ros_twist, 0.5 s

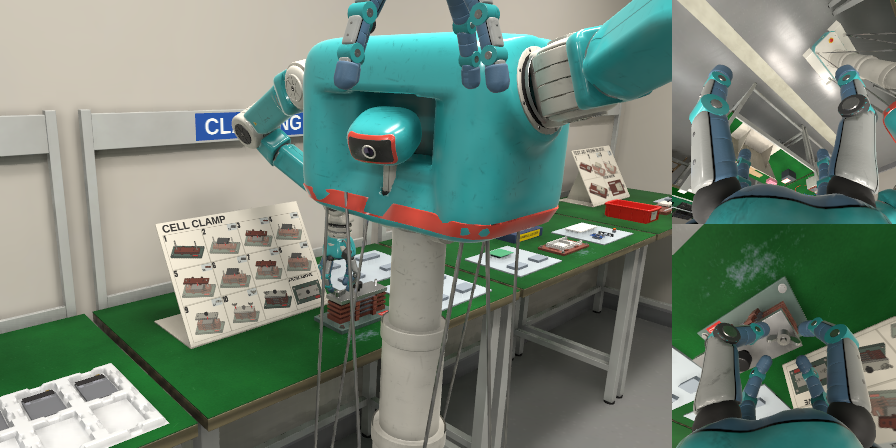R -126 -353 108, 1 0 -100, 25 -97 0, 46, tips 0 -30 123, 30 0 124, 0 30 123, -29 0 123. L 427 336 615, 0 0 -100, 0 -100 0, 126, tips 0 73 123, 73 0 123, 0 -73 123, -73 0 123. Base. Camera 778 636 614, -65 -72 -25, -75 67 2

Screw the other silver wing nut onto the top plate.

right_twist: {linear: {x: 0.003, y: -0.015, z: 0.073}, angular: {x: -0.01, y: 0.01, z: 0.62}}
right_gripper: {position: 0.046}
right_thumb: {thumb_x: 0.000, thumb_y: 0.000, thumb_z: 0.000}
right_index: {index_x: 0.000, index_y: 0.000, index_z: 0.000}
right_middle: {middle_x: 0.000, middle_y: 0.000, middle_z: 0.000}
right_ring: {ring_x: 0.000, ring_y: 0.000, ring_z: 0.000}
left_twist: {linear: {x: 0.000, y: 0.000, z: 0.000}, angular: {x: 0.00, y: 0.00, z: 0.00}}
left_gripper: {position: 0.126}
left_thumb: {thumb_x: 0.000, thumb_y: 0.000, thumb_z: 0.000}
left_index: {index_x: 0.000, index_y: 0.000, index_z: 0.000}
left_middle: {middle_x: 0.000, middle_y: 0.000, middle_z: 0.000}
left_ring: {ring_x: 0.000, ring_y: 0.000, ring_z: 0.000}
cmd_vel: {linear: {x: 0.000, y: 0.000}, angular: {z: 0.000}}
